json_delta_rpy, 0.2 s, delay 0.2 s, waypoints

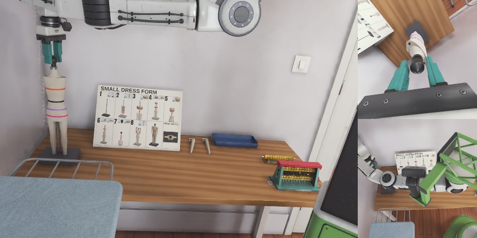R 970 145 433, 0 0 -100, -24 97 0, 38. Base. Camera -2 776 683, 48 -79 -38, -82 -56 10

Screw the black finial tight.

{"arm": {"position": {"x": -0.6, "y": 0.1, "z": 0.0}, "rotation": {"roll": 0.0, "pitch": 0.0, "yaw": 51.3}}, "base": {"forward": -0.1, "left": -0.2, "turn_left": 0.0}}
